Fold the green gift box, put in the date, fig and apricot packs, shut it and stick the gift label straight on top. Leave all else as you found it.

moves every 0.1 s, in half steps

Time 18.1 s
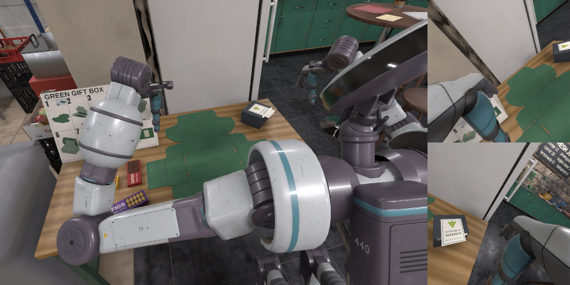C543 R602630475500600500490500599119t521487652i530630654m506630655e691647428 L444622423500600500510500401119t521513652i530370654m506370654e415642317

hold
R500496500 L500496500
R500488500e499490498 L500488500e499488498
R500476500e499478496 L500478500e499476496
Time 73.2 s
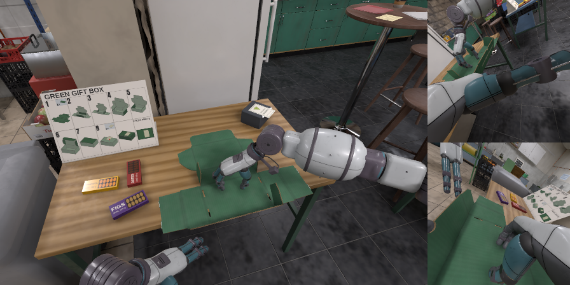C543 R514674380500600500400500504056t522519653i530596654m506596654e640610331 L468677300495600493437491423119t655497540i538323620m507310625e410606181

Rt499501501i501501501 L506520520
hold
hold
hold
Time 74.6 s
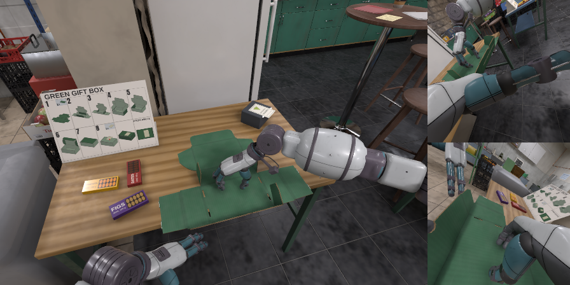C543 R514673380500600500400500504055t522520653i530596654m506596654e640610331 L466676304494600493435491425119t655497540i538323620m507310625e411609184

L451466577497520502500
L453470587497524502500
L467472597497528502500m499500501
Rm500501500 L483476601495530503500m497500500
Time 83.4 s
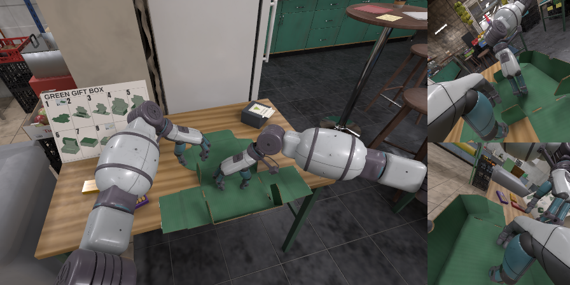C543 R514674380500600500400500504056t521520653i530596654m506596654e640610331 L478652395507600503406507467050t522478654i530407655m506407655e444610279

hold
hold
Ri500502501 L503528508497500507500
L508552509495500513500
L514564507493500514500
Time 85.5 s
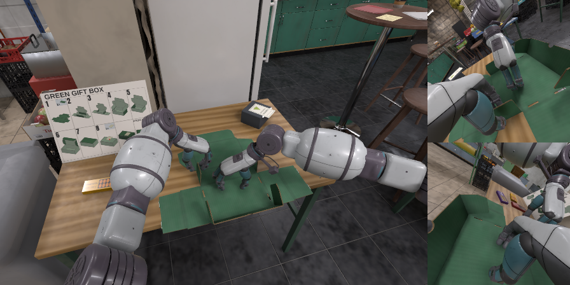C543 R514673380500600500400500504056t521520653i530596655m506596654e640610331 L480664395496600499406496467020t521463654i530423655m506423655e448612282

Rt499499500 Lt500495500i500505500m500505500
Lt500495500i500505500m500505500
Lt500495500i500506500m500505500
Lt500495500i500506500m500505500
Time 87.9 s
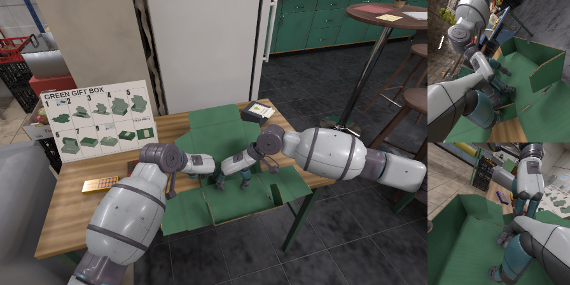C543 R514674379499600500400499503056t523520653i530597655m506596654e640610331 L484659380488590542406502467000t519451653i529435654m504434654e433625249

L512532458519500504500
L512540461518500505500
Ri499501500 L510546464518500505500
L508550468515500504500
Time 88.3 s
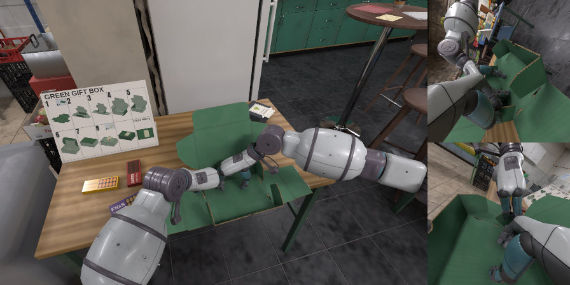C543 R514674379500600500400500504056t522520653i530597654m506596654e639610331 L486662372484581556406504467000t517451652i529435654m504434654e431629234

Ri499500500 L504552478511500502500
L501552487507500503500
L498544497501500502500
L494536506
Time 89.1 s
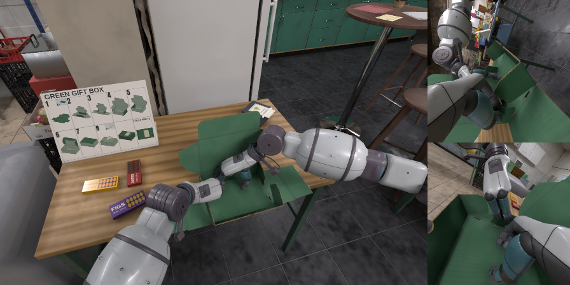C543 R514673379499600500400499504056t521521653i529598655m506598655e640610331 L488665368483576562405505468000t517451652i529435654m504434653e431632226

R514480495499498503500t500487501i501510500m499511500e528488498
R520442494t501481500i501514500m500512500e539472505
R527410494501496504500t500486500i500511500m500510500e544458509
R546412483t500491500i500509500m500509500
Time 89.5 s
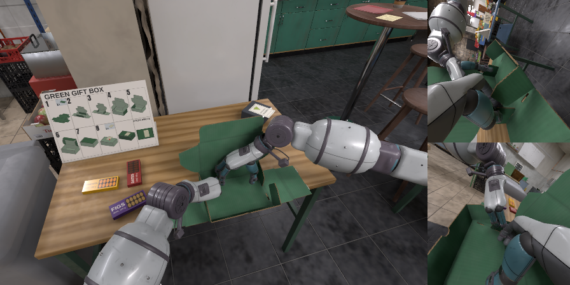C543 R519661377498600501400498501089t521502654i530613655m506611655e647605332 L487666370483577562405504468000t517451652i529435654m504433654e431632226

R568422478t500493500i500508500m500509500
R585444472499506498500t500492500i500509500m500510500
R597464466498514497500t500491499i500509499m500511499
R603482459496522498500t500490499i500508499m500511500
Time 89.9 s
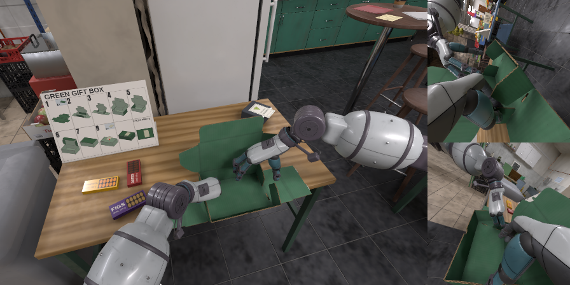C543 R537649371498600501400498508113t521492653i530625655m505625654e664599328 L487666370483577562405505468000t517451652i529435654m504433654e431632226

R605488458497528499500i500506499
R605494456496530498500
R605494458498530497500
R600500459499528498500e598456434
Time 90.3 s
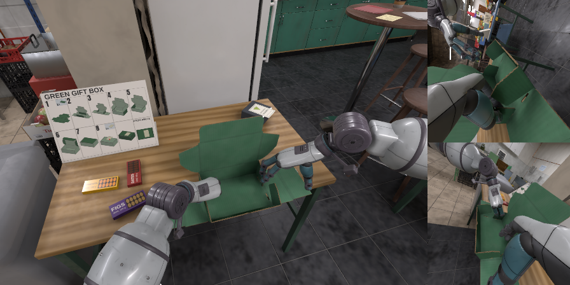C543 R559647362499600501404499529119t521487652i530629654m505630655e686593315 L487666370483577562405505468000t517451652i529435654m504433654e431632226

R598512456499530498500
R592526450500530500500
R585542443499530503500
R574558435501530504500i500501500
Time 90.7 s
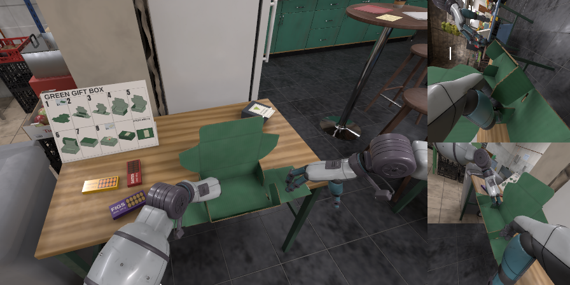C543 R577652352498600501413497549119t521486652i530629654m505630655e705585299 L487666370483577562405505468000t517451652i529435654m504433654e431632226

R565568432502528503500
R559574431502528503500
R554572434502528503500
R548566443502526503500
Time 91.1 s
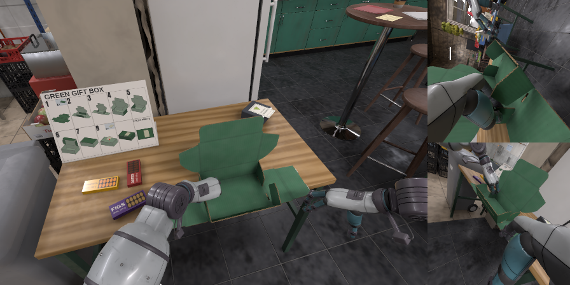C543 R589667338495600504425494565119t521486652i530628654m505630655e715580285 L487666370483577562405505468000t517451652i529435654m504433654e431632226

R539556454501520502500
R522534475500512500500
R509514492
hold
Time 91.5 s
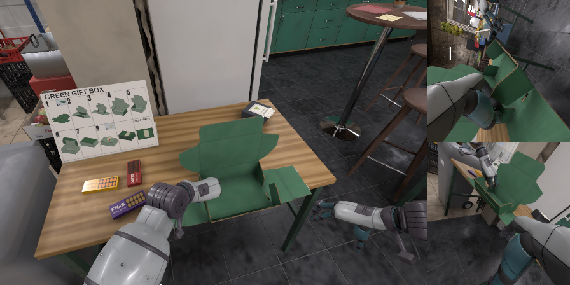C543 R594672333495600505430493571119t521486652i530628654m505630655e718580279 L487666370483577562405505468000t517451652i529435654m504433654e431632226

R498502501500500500500
hold
hold
hold
hold
R499502503
hold
R499502503
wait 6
Rt501494498i501511496m500517496
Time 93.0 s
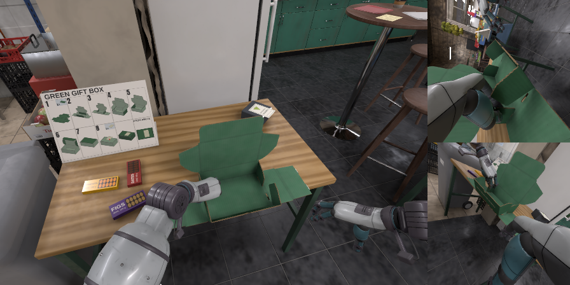C543 R593672333495600505430493571119t521486652i530628654m505630655e718580279 L487666370483577562405504468000t517451652i529435654m504433654e431632226

Rt501482493i502509497m501521495
Rt503479491i503509496m501521493
Rt502484492i503508496m501520491
Rt501488493i502509495m500519489
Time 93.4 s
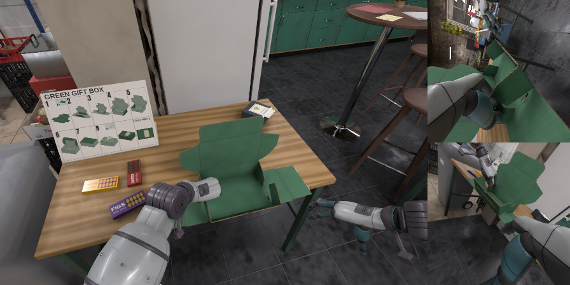C543 R593672333495600505430493571119t524468645i533639649m506657647e718580279 L487666370483577562405504468000t517451652i529435654m504433654e431632226

Ri502511494m500518490
Ri501512492m500512492
Ri501513492m500509495
Ri501513491m500507496
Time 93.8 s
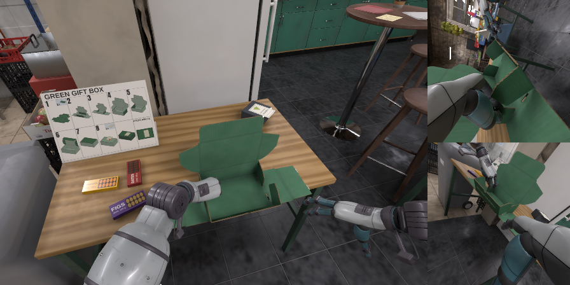C543 R593672333495600505430493571119t524461640i535655640m506676636e718580279 L487666370483577562405504468000t517451652i529435654m504433654e431632226

Ri501512490m500506496
Ri501509492m500506496
Ri501510490m500506495
R497506502i501511488m500505496
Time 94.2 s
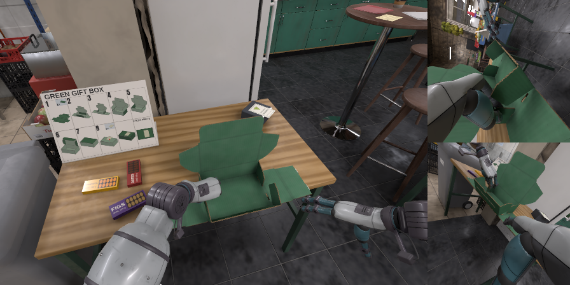C543 R593672333495600505430493571119t524461640i536669629m506685630e718580279 L487666370483577562405504468000t517451652i529435654m504433654e431632226

R487534499501508502500m500505496
R476566497504516502500m500503497e477570491
R469590494506520506500e466596482
R467594501508522504500e460606474
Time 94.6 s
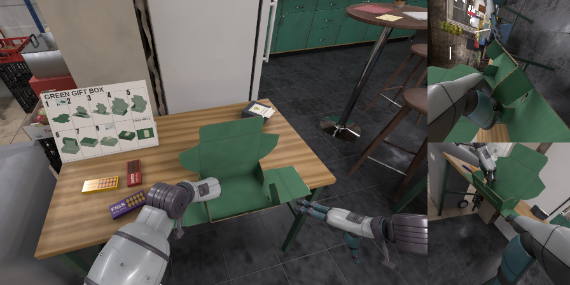C543 R590683333493599508437490577119t524461640i537677620m506689626e714592278 L487666370483577562405504468000t517451652i529435654m504433654e431632226

R468578517507518503500e460592481
R474548540506510501500
R479522555503504501500
R484504552
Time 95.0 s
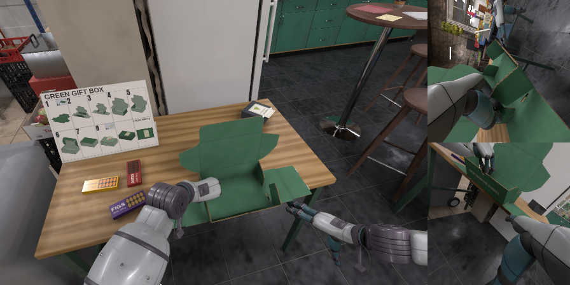C543 R584695339493599511444487582119t524461640i537677620m506689626e706606277 L487666370483577562405504468000t517451652i529435654m504433654e431632226

R492478539501498502500
R502458525500492500500
R511450527499480498500m500501499
R519456538498468497500m500502499
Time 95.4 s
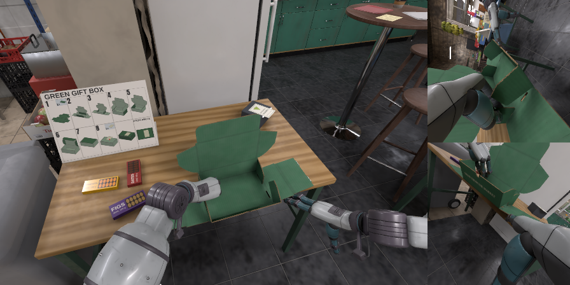C543 R584688345492599510439487578119t524461640i537677620m506687629e707601282 L487666370483577562405505468000t517451652i529435654m504434654e431632226

R524462549495462496500
R522466558495460496500m499510488
R520472554495460496500m499507491
R519474553495462496500m500506492
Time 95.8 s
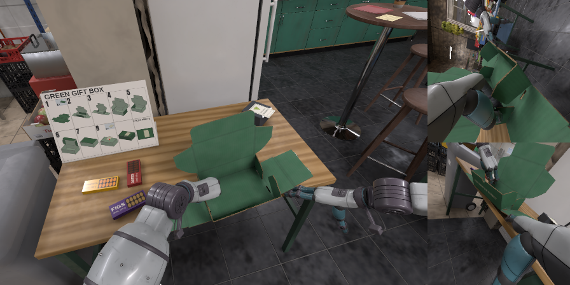C543 R589681355494600506419491558119t524461640i537677620m506690626e709586292 L487666370483577561406505467000t518451652i529434654m505435653e431632226

R518476555495464496500m501506492 Li500526488m502510495
R513476559496464498500m502506491
R509478559496462498500m502505491
R506480559498460497500m501505491
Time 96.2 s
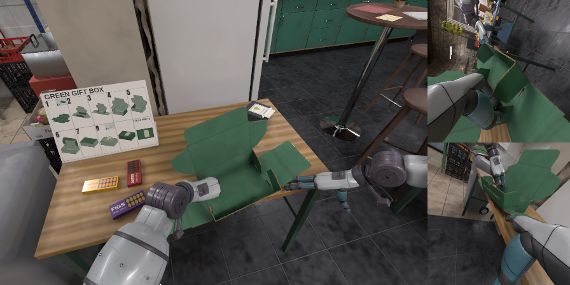C543 R592677366495600503407495536119t524461640i537677620m507696617e706579300 L487666370483577561406505467000t519451653i529433655m506436653e431632226

R503482561498460497500m499505491
R497482560498460497500m498505491
R494480562498460497500m496505491
R493482561497462495500m496505492
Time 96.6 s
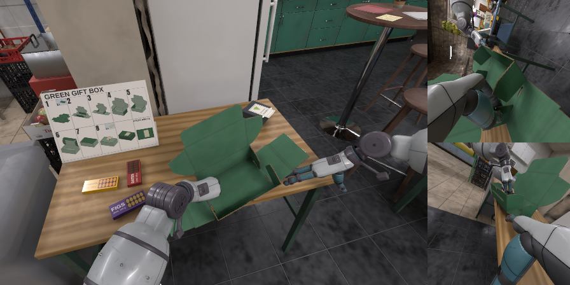C543 R593673378497600501400497508119t524461640i537677620m506698615e699581308 L487666370483577561406505467000t519452653i529433655m506437653e431632226

R493486543498474497500m497504493
R495494521499488498500m500502497
R499500506m503498503
Rm505495508e499494506
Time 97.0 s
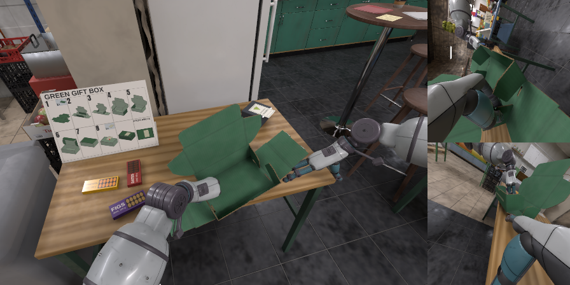C543 R592671383498600500400498496119t524461640i537677620m504699613e694583313 L486666370483577561406505467000t519452653i529433655m506437653e431632226

Rm506490513
Rm505487516
Rm502488513
Rm498491509
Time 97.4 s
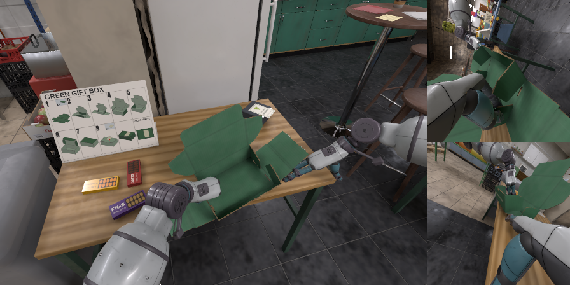C543 R592671383498600500400498496119t524461640i537677620m510684632e694582313 L487666370483577561406505467000t519452653i529433655m506437653e431632226

Rm494498501
R508504504499500503500m492507491
R518510509500504507500m492511487
R528514513500506510500m495515482
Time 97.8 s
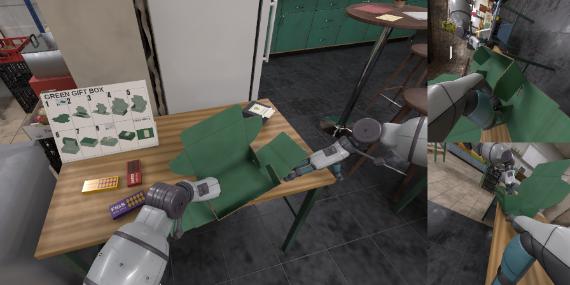C543 R594672384496600500400496497119t524461640i537677620m502687627e695583312 L487666370483577561406505467000t519452653i529433655m506437653e431632226

R532514515500506510500m501511486
R531512518500506510500m508507491
R528512517501504509500m514498503
R527512515501504509500m514490513
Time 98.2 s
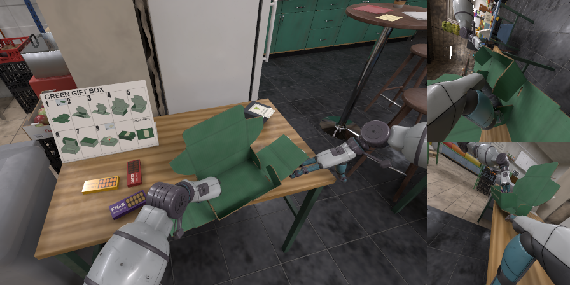C543 R600674387489599500401489501119t524461640i537677620m508698615e697585309 L487666370483577561406505467000t519451653i529433655m506436653e431632227

R527510515501504509500m509486517
R530510516500504507500m500484517 Lm501510495
R527508515500504507500m489487513
R518506512m485497502
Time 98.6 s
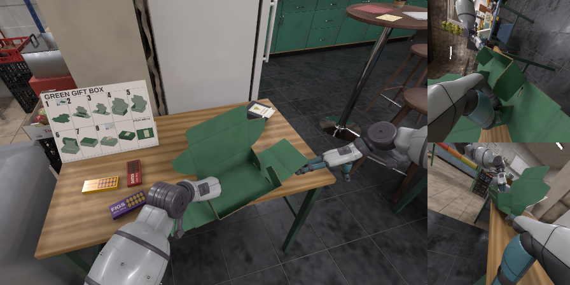C543 R605676390484599500401484504119t524461640i537677620m512679637e698586307 L487666370483577561406505468000t519451652i529433655m506436653e432632227

R506504506m492508492
Rm500512488
Rm505515483
Rm506514482
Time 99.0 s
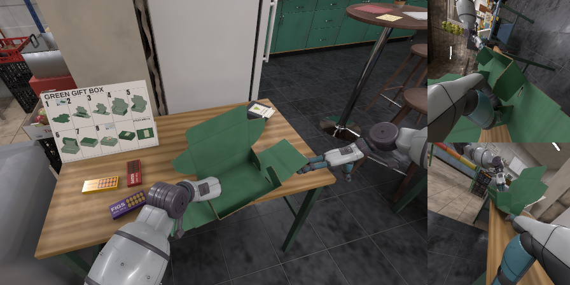C543 R606676391483599501402483504119t524461640i537677620m506690625e698587306 L487666370483577561406505468000t519451652i529433655m506436653e432632227

Rm506511484
Rm503503496
R498500501m499492511
Rm494486519
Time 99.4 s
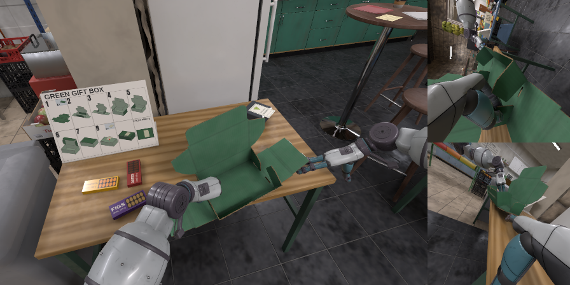C543 R606676390483599501402483504119t524461640i537677620m510697616e698587306 L487666370483577561406505468000t519451652i529433655m506436653e432632227

Rm491485518
Rm495490510
Rm500500499
Rm503506494
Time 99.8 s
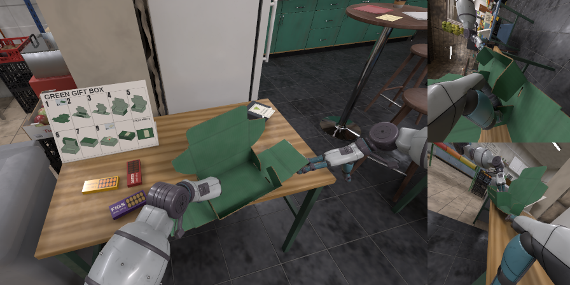C543 R606676391483599501402483504119t524461640i537677620m503683633e698587306 L487666370483577561406505468000t519451652i529433655m506436653e432632227

R505500504t498527513i496474523m503469518
R526498509t497530513i493439535m501438525e504490502
R549494522501496497500t498528509i494441528m500442518
R564480541499490496500t499516503i497460511m500467504
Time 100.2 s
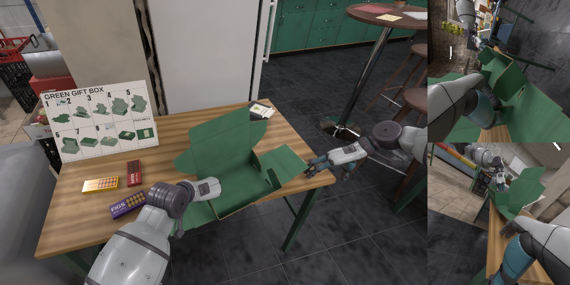C543 R611675392484599501401484503117t521489652i531623653m506630654e699585307 L487666370483577561405505468000t519451652i529433655m506435654e432632227

R560468556499482496500t500511501i499482502m500488500
R536456567499476496500t500508500i500489500m500492500
R508452572499472496500t500507499i500490500m500491500
R484450573499470498500t500507499i500495500m500490500e422494577
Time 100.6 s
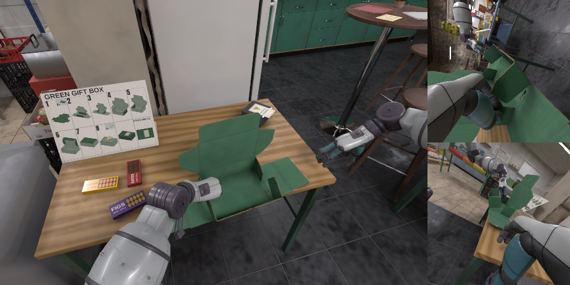C543 R620667405485599499402485488085t521503654i530602654m506614654e691585315 L487666370483577561405505468000t518451652i529434655m506434654e432632227

R475454570499470498500t500509499i500495500m500490500
R472456562501472497500t500510500i500496500m500490500 Li500525488m501513493
R476466547499476496500t500511500i500496500m500489500
R486480526t500505500i500496500m500499500
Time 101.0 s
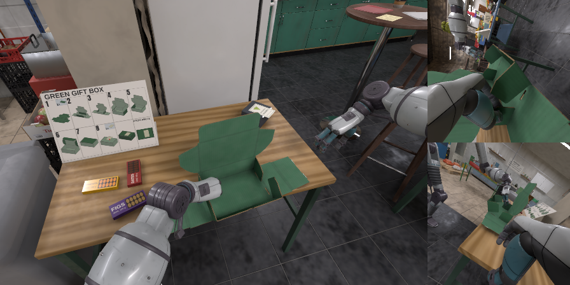C543 R616658417486599496406485469064t521514653i530597654m506601654e675583328 L487666370483577561405505468000t518451652i528434655m505434654e431632227

Rt500499500i500500501m500500501
R499502503t500500501i500501500m500498500
R499502503500500500500t500501500i500499500m500499500
Rt501517498i500489498m500495499
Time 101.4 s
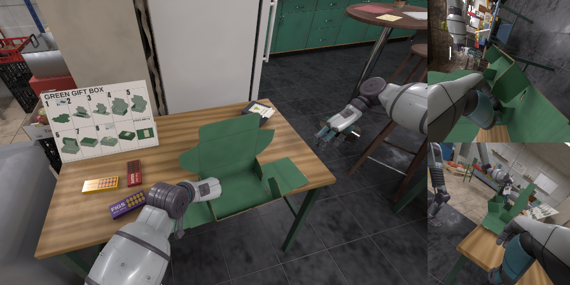C543 R615657418487599495407486467061t521516654i530596655m506599655e673583330 L487666370483577561405504468000t518451652i528434655m505434654e431632227

R497502502t500502500i499500500m500498500
Rt500499500i500503500m500498500
Rt504493501i500503501
Rt514477500i500502500
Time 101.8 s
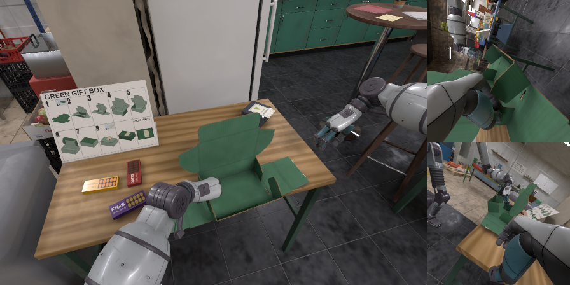C543 R615657418487599495407486467056t522519653i530595655m506597654e673583330 L487666370483577561405505468000t518451652i528434655m505434654e431632227

Rt513480501
Rt513476498
Rt513475494
Rt513476492
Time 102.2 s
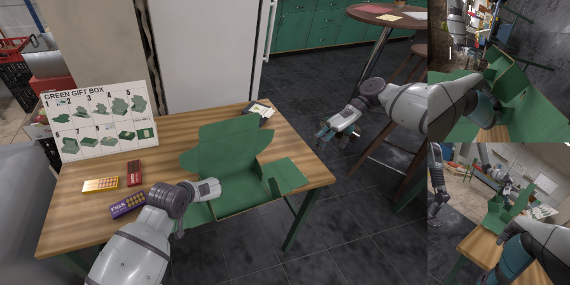C543 R615657418487599495407486467086t540490652i530596654m506597654e673583330 L487666370483577561405505468000t518451652i528434655m505434654e431632227

Rt512479491
Rt511482489
Rt512485489
Rt513491491
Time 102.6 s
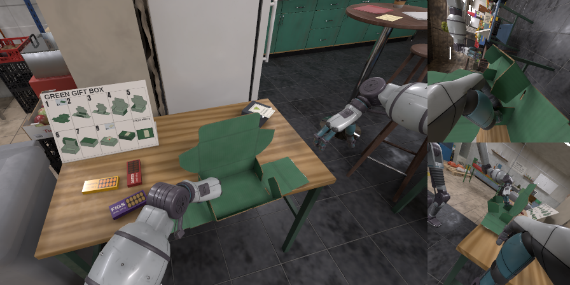C543 R615657418487599495407486467112t556464639i530596654m506597654e673583330 L487666370483577561405505468000t518451652i528434655m505434654e431632227

Rt512496494
Rt516499493
Rt516500493
R498502501t514500493
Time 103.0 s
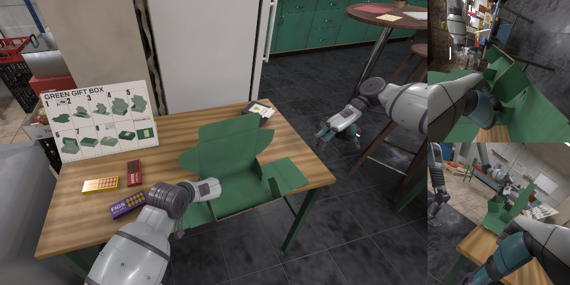C543 R615657418487599495407486467114t576462631i530596654m506597654e673583330 L487666370483577561405505468000t518451652i528434655m505434654e431632227

R492516491497500509500t513501493
R483536478493500522500t512501494
R473554467488502532500t509501495 Lt510464483i501524488m502514493
R465560463487502535500t509501494
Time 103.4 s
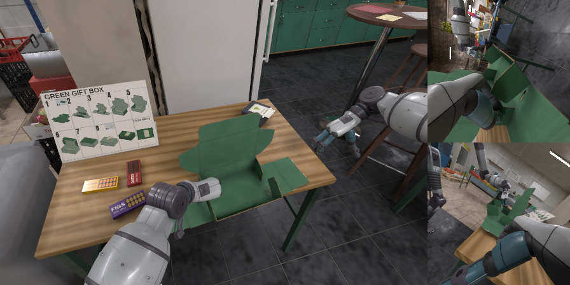C543 R611663414474596491409473469111t592465624i530596654m506597654e672589328 L487666370483577561405505468000t518451652i528434655m505434654e431632227

R459564460487502535500t511501492
R453566462488502532500e468556488
R447560468491500526500t508501495
R448552477495500518500t508502494
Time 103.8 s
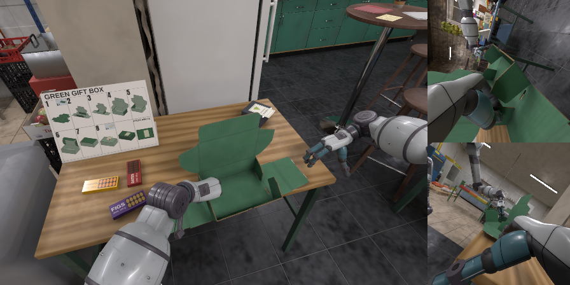C543 R602675406453587484417451473109t604467617i530596654m506597654e665601326 L487666370483577561405504468000t518451652i528434654m505434654e431632227

R454536485t509501492
R464518490499500503500t509500491
R477502494t509502492
Rt509503491
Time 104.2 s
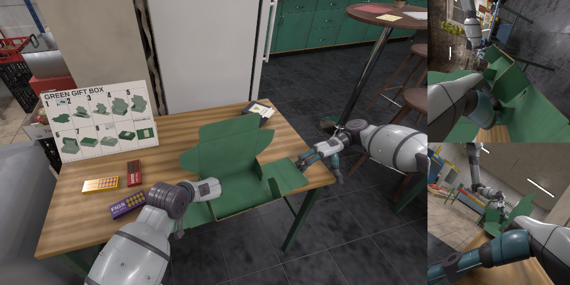C543 R594679403450585483420447473104t616471607i530596654m506595654e662605325 L487666370483577561405504468000t518451652i528434654m505434654e431632227

Rt508502490
R496504501t507501490m500504501
Rt506502494i501501501m500506502
R493492500t505502496m500508503
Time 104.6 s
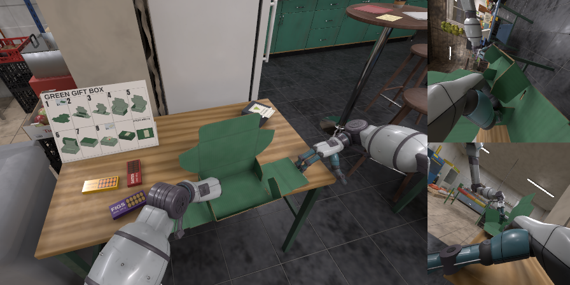C543 R594679403450585484420447473101t626474596i530596655m506594654e662605325 L487666370483577561405504468000t518451652i528434654m505434654e431632227

R488476496t506503493i501502500m500510502
R483464492501500497500t507501488m500511502
R478458488t507501486i500501499m500512500e538478491
R471456489499500496500t507503489i499500500m499512500
